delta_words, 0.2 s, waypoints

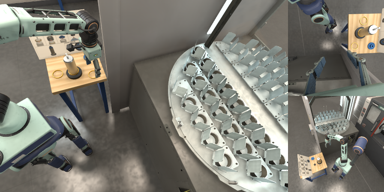R -180 690 515, -7 100 1, -59 -5 80, 87. Base. Camera 1032, 12 88 47, 99 -14 0

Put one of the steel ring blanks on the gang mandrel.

R right 0 B497499500
